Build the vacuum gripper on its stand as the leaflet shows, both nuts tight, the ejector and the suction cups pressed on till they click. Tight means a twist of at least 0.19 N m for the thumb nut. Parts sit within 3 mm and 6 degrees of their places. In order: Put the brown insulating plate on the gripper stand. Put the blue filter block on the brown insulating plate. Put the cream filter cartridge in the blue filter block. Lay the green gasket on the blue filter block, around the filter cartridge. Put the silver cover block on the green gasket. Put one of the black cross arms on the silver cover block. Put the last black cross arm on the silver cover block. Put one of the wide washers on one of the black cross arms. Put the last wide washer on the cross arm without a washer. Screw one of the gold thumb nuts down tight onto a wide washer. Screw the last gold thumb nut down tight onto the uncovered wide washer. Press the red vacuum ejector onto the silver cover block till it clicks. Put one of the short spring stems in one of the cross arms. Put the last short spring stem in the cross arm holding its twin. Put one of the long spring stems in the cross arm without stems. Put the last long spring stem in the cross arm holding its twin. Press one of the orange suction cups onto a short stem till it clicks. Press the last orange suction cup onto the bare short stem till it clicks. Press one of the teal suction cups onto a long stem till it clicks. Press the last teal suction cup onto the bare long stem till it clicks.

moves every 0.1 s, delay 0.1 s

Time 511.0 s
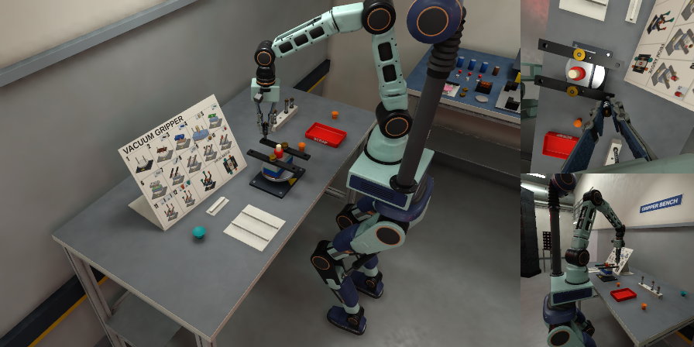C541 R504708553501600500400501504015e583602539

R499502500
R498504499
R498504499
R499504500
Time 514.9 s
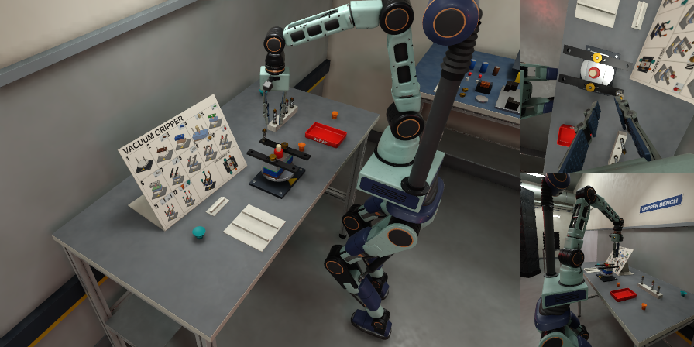C541 R517696549501600499400501504034e603601534

B462489499
B475493500
hold
hold
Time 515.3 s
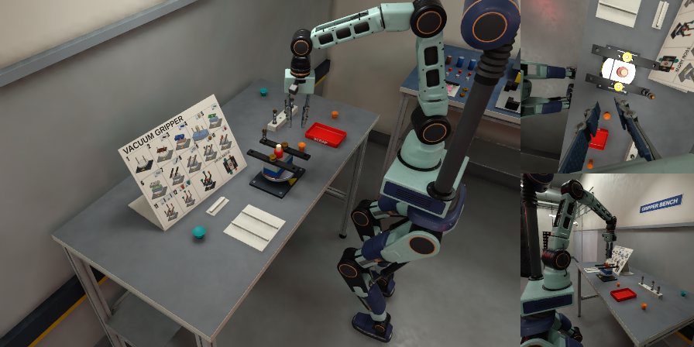C541 R532696544501600500400501504034e616601530

hold
hold
hold
hold
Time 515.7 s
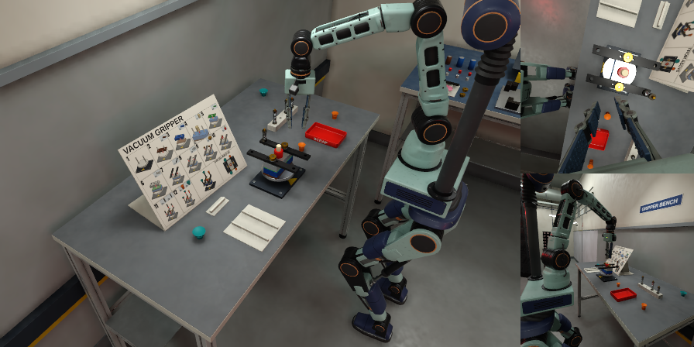C541 R531696544501600500400501504034e615601530

R500500502500500500505
R501502513
R501504526
R501506538500500500497
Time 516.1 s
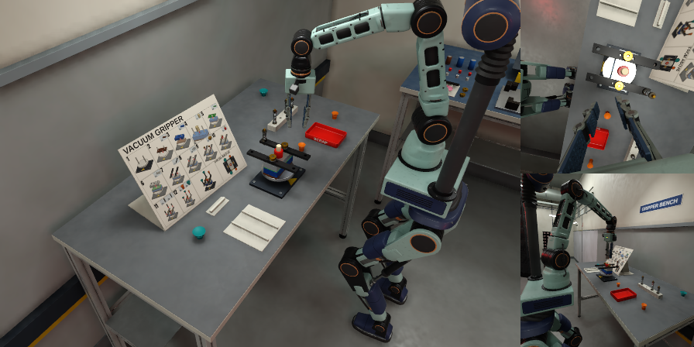C541 R532697548501600500400501504039e614601531

R502507546
R502507551
R502507553
R502508553
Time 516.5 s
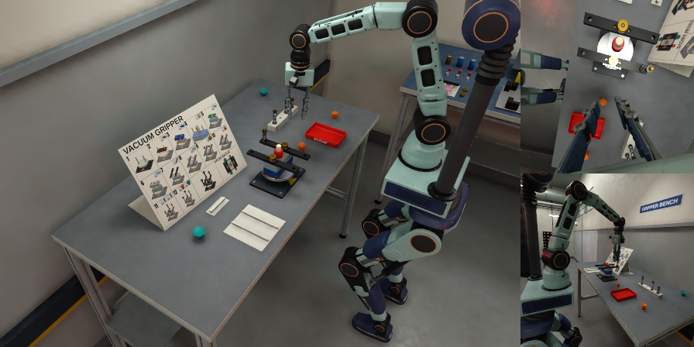C541 R533700569501600499400501504037e609604537

R501508552
R500508551
R500509552
R500509552
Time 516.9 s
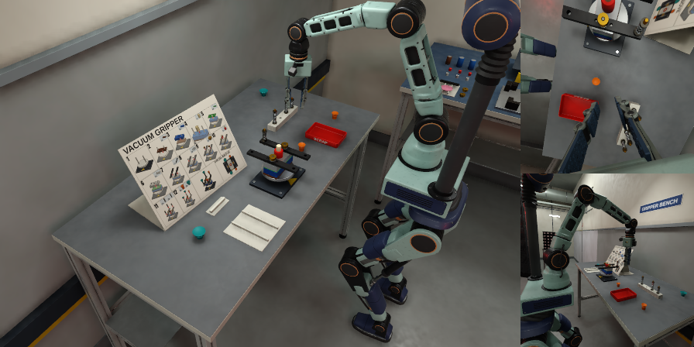C541 R533703592501600499400501504037e602608546

R501508551
R501508551
R501508551
R501507551
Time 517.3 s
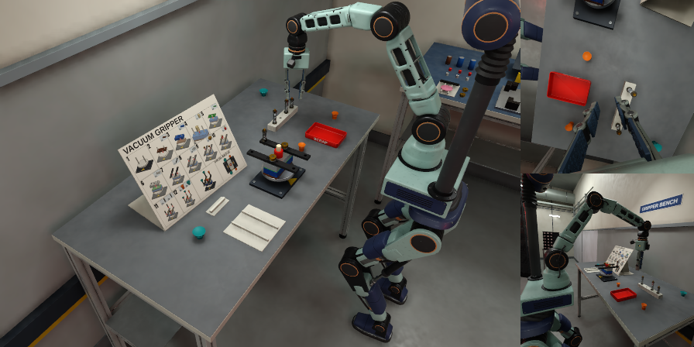C541 R534707615501600499400501504037e595616558

R501507553
R501509552
R502512550
R502519540
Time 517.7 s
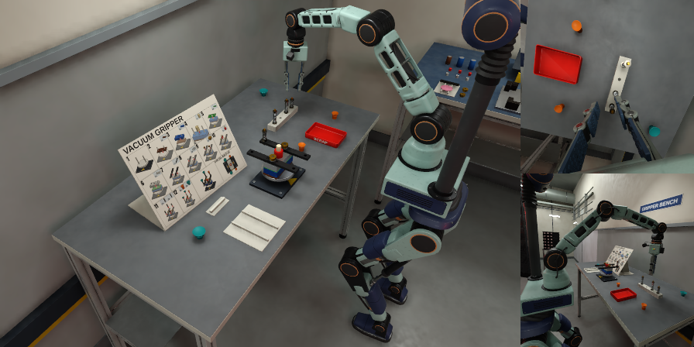C541 R535710637501600499400501504037e589628573

R502525528
R501524514
R500518505
R500509500
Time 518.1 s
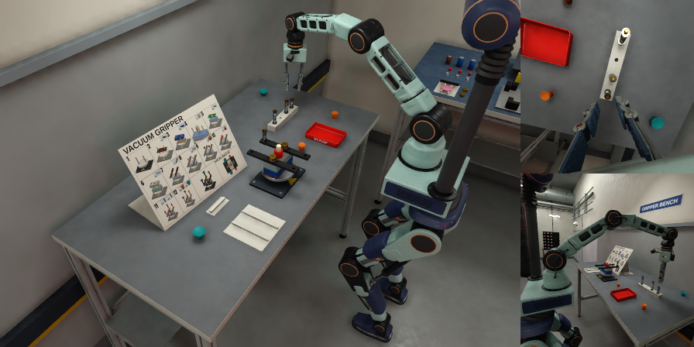C541 R536720648501600499400501504037e588635579

R500503499
hold
hold
hold
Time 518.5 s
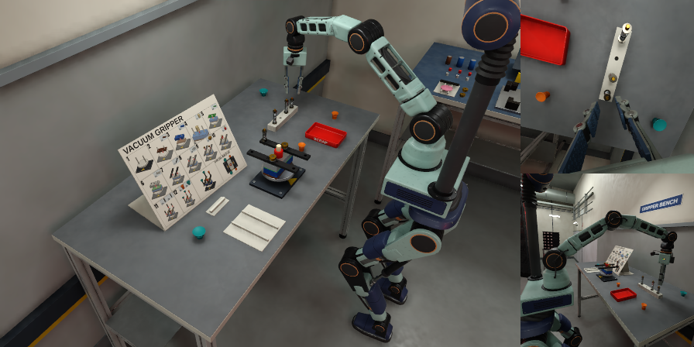C541 R536722648501600500400501504037e588635578

hold
R499500500
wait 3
R499508497
R499517495
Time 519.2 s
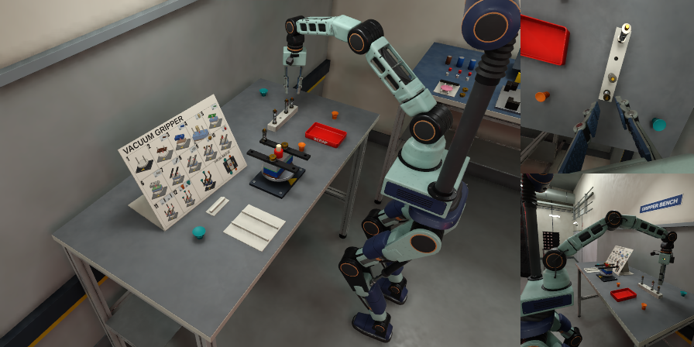C541 R535722648501600500400501504037e587635578

R499521497
R500521500
R500521501
R500521500
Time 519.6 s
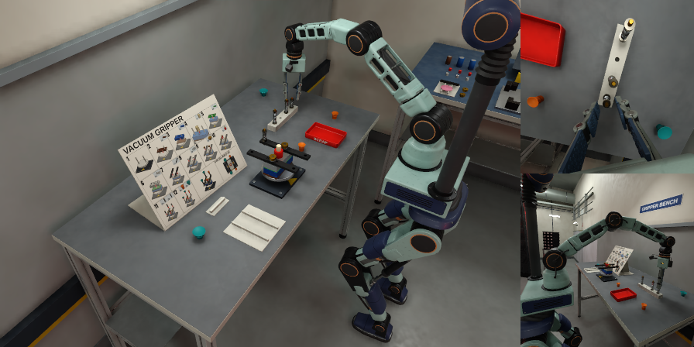C541 R535731647501600500400501504037e586637579

R500517500
R500513499
R501507499
hold
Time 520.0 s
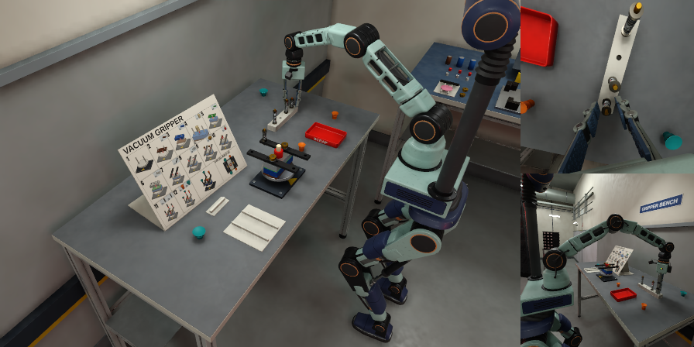C541 R535738646501600500400501504037e585639580

hold
R500499501500500500464
R499500500
hold
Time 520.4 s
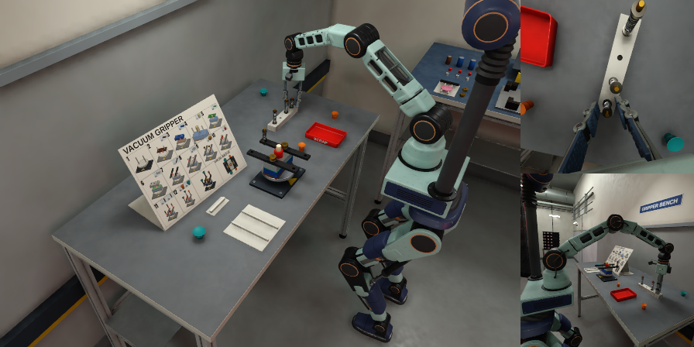C541 R535738646501600500400501504032e585639580

hold
hold
hold
hold
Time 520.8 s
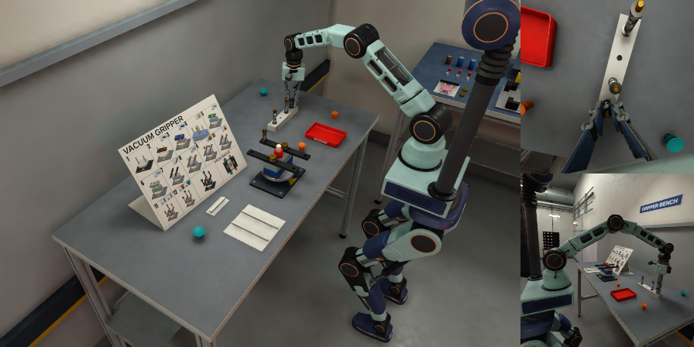C541 R535738646501600500400501504015e585639580

hold
R500488500
R499476500
R499469499
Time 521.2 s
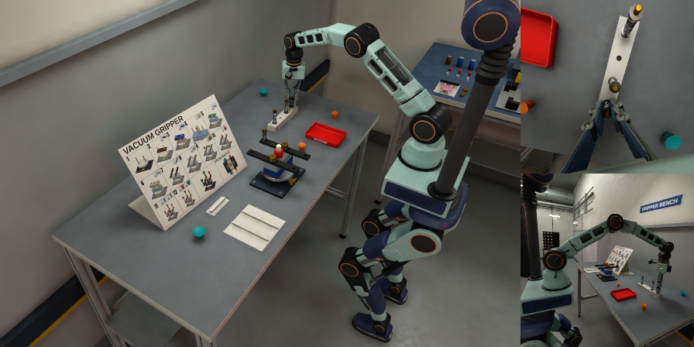C541 R535733646501600500400501504015e586637579

R500468498
R501466494500498500500
R501467487500496500500
R501475475500493500500
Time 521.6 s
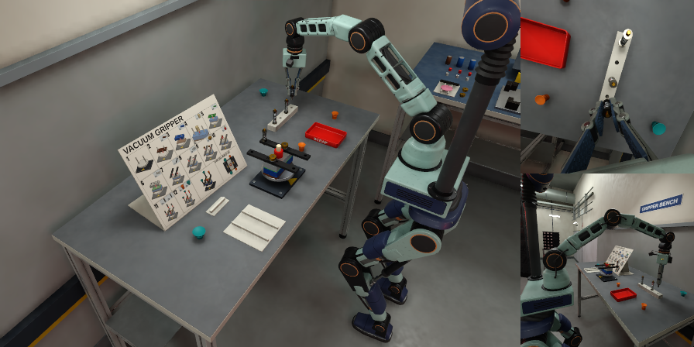C541 R535719643500600500400500501015e589631575

R502484464500489499500
R502490455499488499500
R502493451499487500500
R503493450499487500500
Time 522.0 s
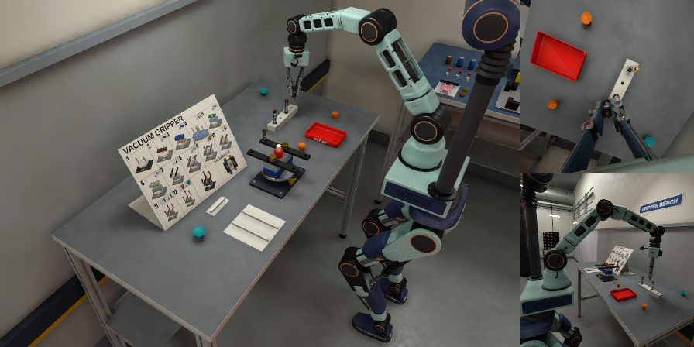C541 R535714625500600500401500484015e594619563

R503491450499488499500
R502492450500488499500
R501493449500487499500
R501493447499487499500
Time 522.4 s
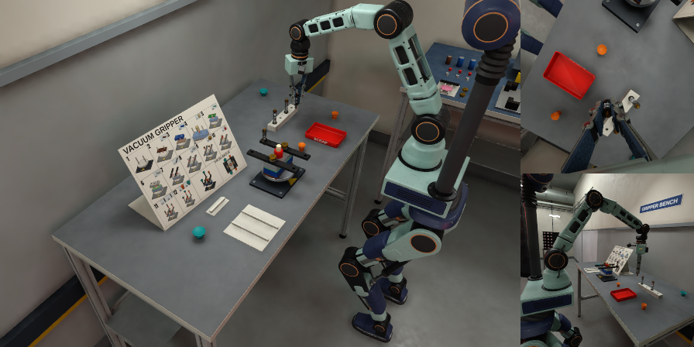C541 R536710603501600501406501465015e601610551

R501493448499488500500
R502494450499488500500
R503493450499487499500
R502493447499487499500
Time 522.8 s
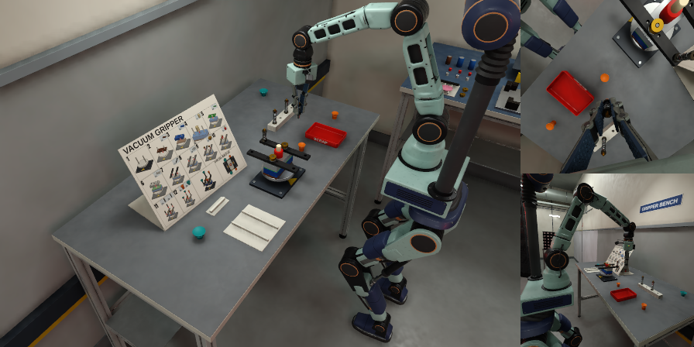C541 R537707580501600501415501448015e609604541

R501493447499488500500
R502492448499488500500
R503492449499487500500
R502492448500487500500
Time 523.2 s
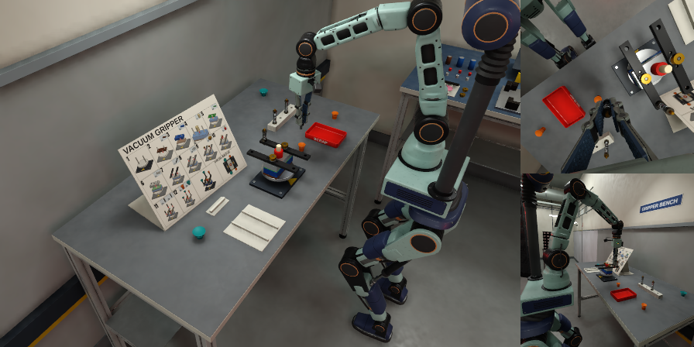C541 R538704557500600501426501432015e617601535

R502491447500487499500
R503493452499487499500
R503497458499487500500
R502505467499490500500
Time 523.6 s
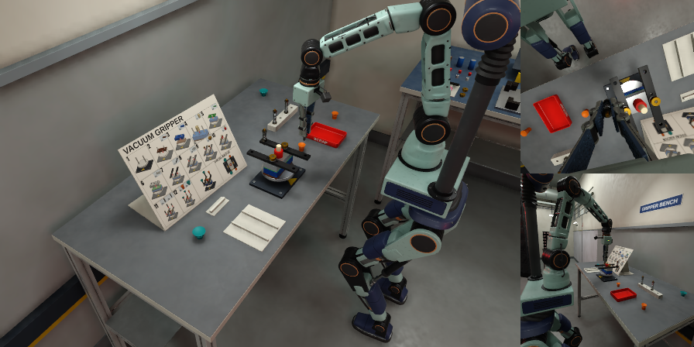C541 R539702536501600501441501419015e621600530

R501512476499494500500
R500517487499497500500
R500517495
R500510499
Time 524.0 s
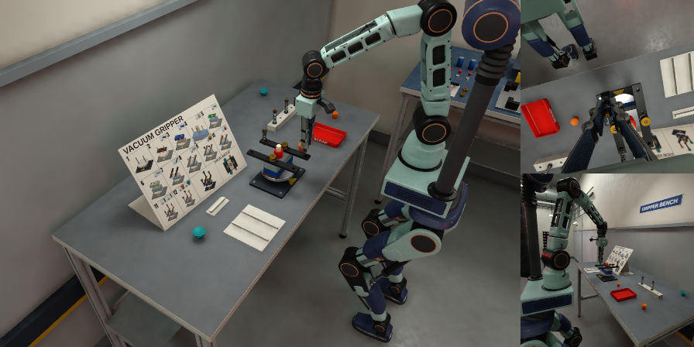C541 R539708529501600501446501416015e618600529

R500503500500500500500
hold
hold
R501501501
R503502502
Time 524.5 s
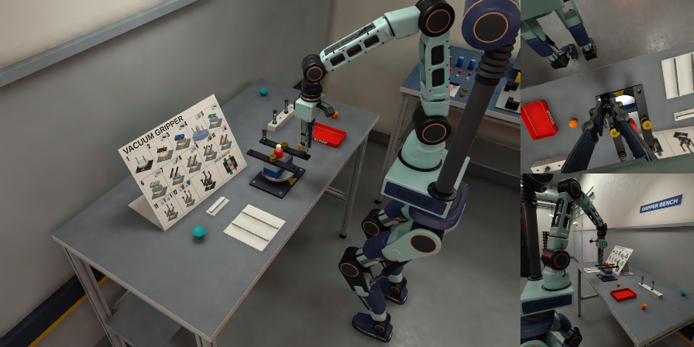C541 R539709529501600501446501416015e618600530

R502503502
R501504501
R500505500
R500505500
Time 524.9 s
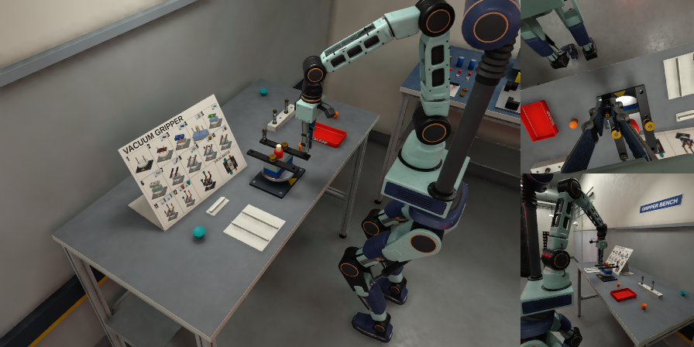C541 R539711529501600501446501416015e618600530

R501504500
R501502500
hold
hold
R501503499
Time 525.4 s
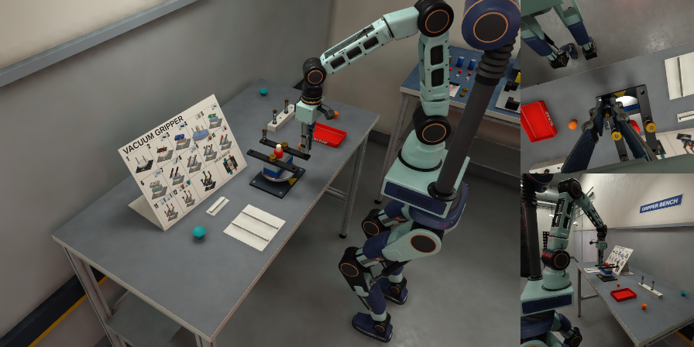C541 R539712529500600501446501416015e618600530

R501507499
R501510499
R501509500
R501505500
